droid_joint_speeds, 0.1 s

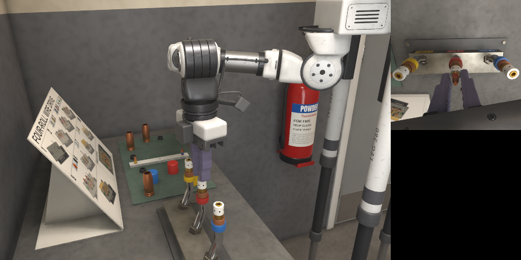R joints 11 93 -79 112 -83 98 -110, 557 322 177, 0 0 -100, -54 84 0, 16. Torso joints 659. Base. Camera 534 868 494, 5 -92 -38, -100 -5 -3

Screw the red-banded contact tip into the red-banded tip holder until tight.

[0.00, 0.00, 0.00, 0.00, 0.00, 0.00, 0.00, 0.92, 0.000, 0.000, 0.000, 0.00]
